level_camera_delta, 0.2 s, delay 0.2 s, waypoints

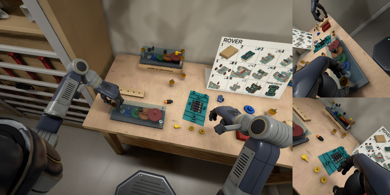R 291 541 240, 0 100 0, -5 0 100, 36, tips 15 21 124, 24 72 126, 6 72 125, -10 40 66, -21 39 59. L -168 597 376, 0 100 0, -98 0 20, 29, tips 15 -25 124, 24 -69 125, 6 -69 125, -10 -40 66, -21 -39 60. Base. Head 12 55. Camera 685, 0 82 57, 100 0 0

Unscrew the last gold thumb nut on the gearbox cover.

R500500499501499500500t500499500i500499500m501500500r500501499l500500500 L500503499500500500499t499499500m500501500r500500499l499499499 B500500500 E500500
